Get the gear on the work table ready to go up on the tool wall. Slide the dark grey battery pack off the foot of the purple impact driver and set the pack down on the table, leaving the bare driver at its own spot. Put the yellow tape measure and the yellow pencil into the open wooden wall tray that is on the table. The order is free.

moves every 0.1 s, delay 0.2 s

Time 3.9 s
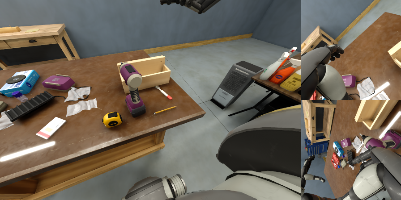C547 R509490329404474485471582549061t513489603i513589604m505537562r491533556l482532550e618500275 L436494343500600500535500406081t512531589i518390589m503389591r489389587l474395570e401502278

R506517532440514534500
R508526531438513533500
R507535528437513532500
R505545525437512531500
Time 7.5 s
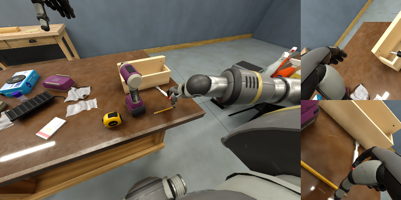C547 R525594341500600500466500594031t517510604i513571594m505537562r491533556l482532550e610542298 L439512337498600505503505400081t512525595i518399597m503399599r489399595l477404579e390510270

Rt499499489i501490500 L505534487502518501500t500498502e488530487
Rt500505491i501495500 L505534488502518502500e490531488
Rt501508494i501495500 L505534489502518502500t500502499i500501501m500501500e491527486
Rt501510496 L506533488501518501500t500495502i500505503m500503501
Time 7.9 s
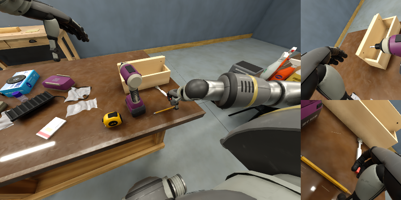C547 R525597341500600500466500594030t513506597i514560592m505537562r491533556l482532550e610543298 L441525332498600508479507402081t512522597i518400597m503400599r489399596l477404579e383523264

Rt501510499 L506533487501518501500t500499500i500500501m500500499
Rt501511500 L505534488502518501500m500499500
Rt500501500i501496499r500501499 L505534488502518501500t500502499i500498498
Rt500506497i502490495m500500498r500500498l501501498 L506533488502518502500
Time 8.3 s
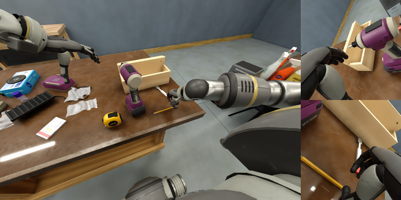C547 R525597341500600500466500594016t514518591i515556592m505537562r491533556l482532550e610543298 L444541326498599512450509414081t513519598i518402599m503401599r489400596l477404579e379534258

Rt500498500i499500500m499500500r500501500l501500500 L506533488502518502500t500501500
Rt501503500i499503501m500500501 L506534488502518501500i500499500
Rm500500501r500500501l500500501 L505534488502518501500
Rt500502500 L505534488502518501500
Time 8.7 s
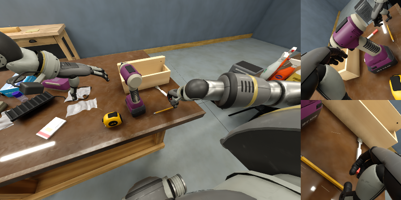C547 R525597341500600500466500594009t514522590i515551590m505537562r491534555l482533550e610543298 L447556321499599516428510431081t512521597i518401598m503399599r489400596l477404579e377543250

L505533488502517502500
L505529489502516502500
L504525491501514501500
L503519493501510500500
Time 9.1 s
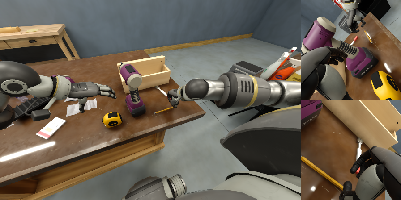C547 R525597341500600500466500594009t515523590i515555592m505537562r492534556l482533550e610543298 L449570316502598519413510453081t512521597i518400598m503399599r489400596l477404579e376550244

L502513495501507500500
L501507497
hold
hold
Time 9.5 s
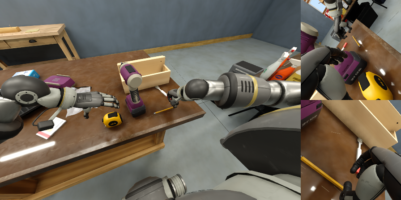C547 R525597341500600500466500594009t514523590i515555592m505537562r492534556l482533550e610543298 L450578313504598520407511466081t512521597i518400598m503399599r489400596l477404579e377554241

hold
R500508500 L500509502500500501500e500500501
R500516500500499500500 L501519505
R499519500 L501527506
R499517500 L501531506
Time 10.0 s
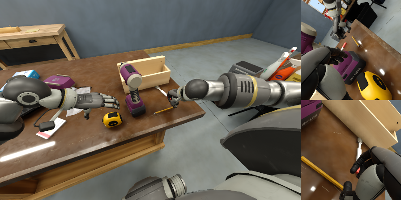C547 R525598341500600500466500594009t514523590i515555592m505537562r492534556l482533550e610544298 L450579314503598520407510466081t512521597i518400598m503399599r489400596l477404579e377554241

R500515499 L501531506
R500514499 L501529506
R500511500 L501524505
R500508500 L500518504
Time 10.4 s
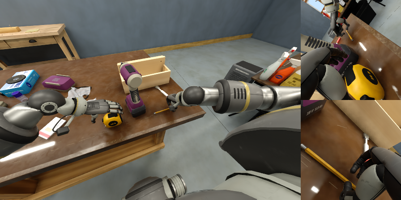C547 R525604341500600500465500594009t514523590i515555592m505537562r492534556l482533550e609547297 L451590316503598520407510466081t513521597i518400598m503399599r489400596l477404579e379559241

R500505500 L500509502
L501503500
Ri499501501
Rt500500501
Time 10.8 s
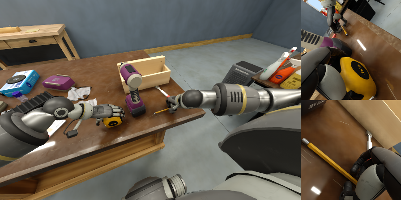C547 R525608341500600501465499594009t514523590i515554591m505537562r492534556l482533550e609548297 L451600318503598520407510466081t512521597i518400598m503399599r489400596l477404579e380563241

Rt500501501i500500502 Lt500498501i500503502m500503501r500501501l500502501
Rt500504500i500496501 Lt500495503i500506504m500506504r500504503l500505504
Li500507504
Rt500504500i500496501 Li500507504m500505503r500505503l499505504
Ri500496501 Li500507504m500506503r500505503l500506504
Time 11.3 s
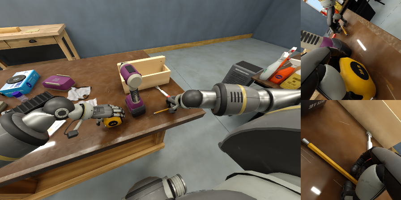C547 R525608341500600501465499594008t514524590i515554591m505537562r492534556l482533550e609548297 L451600318503598520407510466081t512520598i518402600m503402600r489401597l477407582e381563241

Ri500496501 Lt500499500i500505502m500506502r500505503
Rt500502501i500496501 Lt500497501i500501500m500505501r500504503l500504502
Rt500503501i500496501 Lt500495503m500505501r500505502l500503502
Ri500496501 Lm500505500r500506501
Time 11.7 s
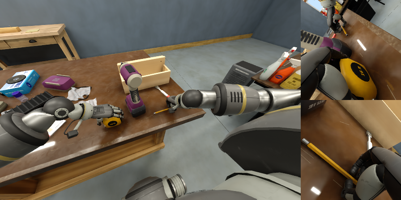C547 R525608341500600501465499594002t514528590i515549591m505536562r492534556l482533550e608548297 L451600318503598520407510466081t512516600i518410604m503409605r489407600l477414587e380563241

Rt500499500i500500501 Lt500496502m500506500r500506500l500499500
Rt501504497i501496497m500500499r500500499l500500499 Lt500495502m500505500r500505500l499500500
Rt502510494i502491494m500500497r500500497l500500498 Lm500501500r500505500l500503501
Rt502514492i502488492l501500498 Lt500501500r500505500l500504502
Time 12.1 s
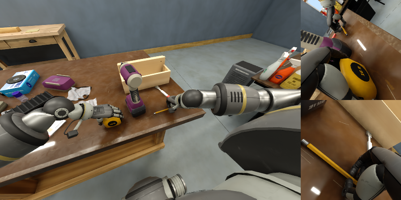C547 R525608341500600501465499594000t514529591i516547592m505536562r492534556l482533550e609548297 L451600318503598520407510466081t512511603i518409603m503415605r490414602l477416588e381563241

Ri502488494m500500497l501500498 Lt500491502i500505501m500504500r500501500l500499500
Rt501512494i502488493m500500497r500500498l501500498 Lt500480504i500510503m500508501
Rr500500498 Lt501471503i500514503m500510500
Rm500500497r500500498l500500498 Lm500512500
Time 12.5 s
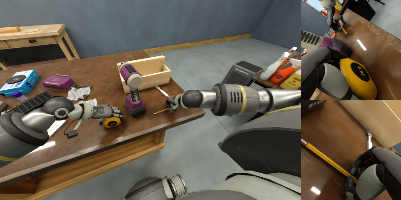C547 R525609341500600501465499594000t515532588i517546590m505537559r492534553l482533548e609548297 L451600318503598520407510466081t512510603i518410603m503416605r490419602l477420590e380563241

Rt502512494r500500498l500500498 Lt500477502i499515504m501515500r500502500l500501500
Lt499482501m501516500
Rm500500498r500500498l500501498
hold
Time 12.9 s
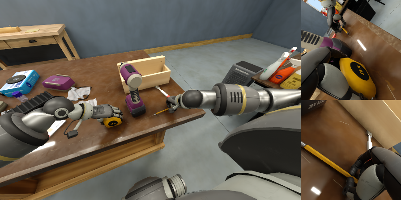C547 R525608341500600501465499594000t514532589i516546590m505537556r492533551l482533546e608548297 L451600318503598520407510466074t513500606i518413604m503415605r490418602l477419589e380563241

R500502499 L499499500
R500499499m500501499r500501498l500501499 L499490501
R500495499 L498478502
R501492500 L495465507
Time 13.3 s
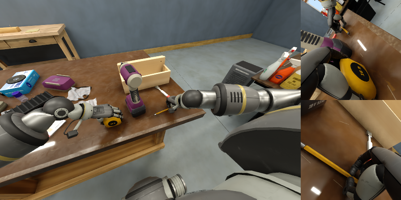C547 R525608341500600501465499594000t514532589i516546590m505537554r492533549l482534544e608548297 L451599318504598520407510466075t513502605i518413605m503416605r490419602l478422591e380563241

R501491500 L491459511
R500489500 L490462513t499478502m501512500l499497499
R500485500t503512494m500500499r500501500 L490470513
R500478500 L494483508
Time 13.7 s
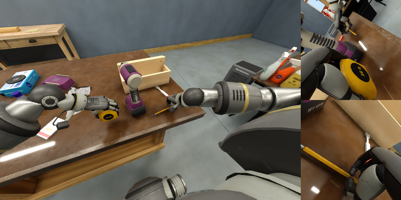C547 R525606340500600500465500594000t514532589i516545590m505538553r492534548l482535543e609547297 L449589320503598520407510466075t513503605i518413605m503417606r490419602l478422591e379558244

R500471500 L498494502
R500470499
R500473500r499501499
R500484500
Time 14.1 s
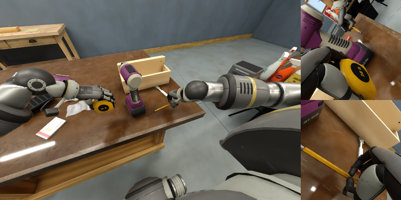C547 R525598340500600500465500594000t514532589i516545590m505538552r492535548l482535543e610543297 L446578324503598520407510466075t512503605i518413605m503417606r490419602l477419590e379554247

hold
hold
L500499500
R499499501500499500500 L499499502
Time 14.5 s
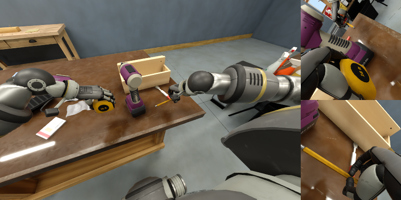C547 R525589340500600500465500594000t514532589i516545590m505538552r491536547l482535543e610541297 L446578324503598520407510466075t512503605i518413605m503417606r490419602l477419589e379554247

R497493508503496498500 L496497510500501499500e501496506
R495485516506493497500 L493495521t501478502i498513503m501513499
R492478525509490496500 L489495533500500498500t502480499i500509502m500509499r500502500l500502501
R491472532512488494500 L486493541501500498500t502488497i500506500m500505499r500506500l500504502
